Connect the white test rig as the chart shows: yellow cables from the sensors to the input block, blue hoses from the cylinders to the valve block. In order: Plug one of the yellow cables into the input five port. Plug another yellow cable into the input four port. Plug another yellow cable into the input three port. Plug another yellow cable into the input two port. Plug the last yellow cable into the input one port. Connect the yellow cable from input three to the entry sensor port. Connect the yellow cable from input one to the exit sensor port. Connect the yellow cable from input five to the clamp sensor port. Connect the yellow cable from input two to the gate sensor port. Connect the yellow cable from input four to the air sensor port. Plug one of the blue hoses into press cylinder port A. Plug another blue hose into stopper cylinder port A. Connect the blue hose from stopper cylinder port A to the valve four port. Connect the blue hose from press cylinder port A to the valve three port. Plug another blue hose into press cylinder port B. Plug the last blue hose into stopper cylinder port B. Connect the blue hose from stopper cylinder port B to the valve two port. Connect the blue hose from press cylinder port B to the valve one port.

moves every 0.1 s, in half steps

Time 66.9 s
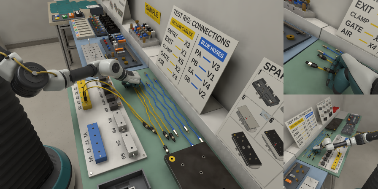C539 R488660461497597524592493540001t517535605i521556610m506545562r490543556l478542551e407597387

Rt500497501i498504497m500499509r500496506l501498507
Rt500495502i495508498m500501508r500499505l500498504
Rt500495502i498507499m500500506r500500503l500499502
Rt500496501i498505500m500500504r500500502l500500502
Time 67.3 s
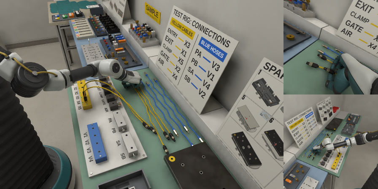C539 R488660461497597524592493540008t517531607i518563608m506544572r490541562l478539556e407597387

Rt500497500i499501500r500499503
Rr500500502
R497494500i500499500r500500502l500500501
R497490500
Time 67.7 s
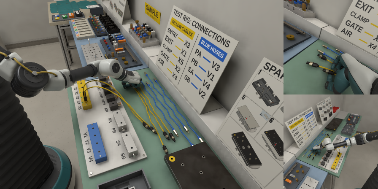C539 R488660461497597524592493540010t517529606i517565608m506544574r490540565l478540558e407597387

R497480500l501500501
R497470500t500501500
R496470502
hold
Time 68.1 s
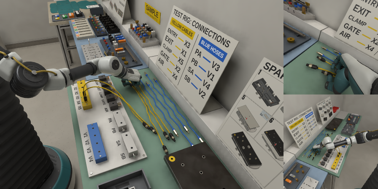C539 R488656461497597524592493540010t517529606i518564608m506544574r490540566l479540559e408595384

Rt500501500
R499496502
hold
hold
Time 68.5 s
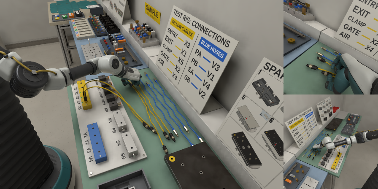C539 R488655461497597524592493540009t518530607i518564608m506544574r490540566l479540559e409595384

hold
R499482489500504500500
R499470480502508501500
R499468480502508501500
R496476486
